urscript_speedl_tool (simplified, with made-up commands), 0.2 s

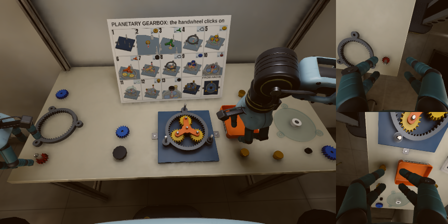R 219 417 224, 14 99 4, -19 -1 98, 29, tips 18 -23 131, 19 23 131, -19 22 131, -19 -22 131. L -371 405 159, 0 100 0, 19 0 -98, 57, tips 18 36 131, 19 -37 131, -19 -36 131, -19 36 131. Base. Head -1 56. Camera 539, 0 83 56, 100 0 0

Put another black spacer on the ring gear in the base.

right: speedl(in_tool([-0.208, -0.031, 0.037, 0.16, 0.12, 1.50]), a=5)
right: rq_move(188)
right: set_thumb([0.000, 0.000, 0.000])
right: set_index([0.000, 0.000, 0.000])
right: set_middle([0.000, 0.000, 0.000])
right: set_ring([0.000, 0.000, 0.000])
left: speedl(in_tool([0.002, 0.000, -0.001, 0.00, 0.00, 0.00]), a=5)
left: rq_move(126)
left: set_thumb([0.000, 0.000, 0.000])
left: set_index([0.000, 0.000, 0.000])
left: set_middle([0.000, 0.000, 0.000])
left: set_ring([0.000, 0.000, 0.000])
set_base([0.000, 0.000, 0.00])
set_head([0.00, 0.00])
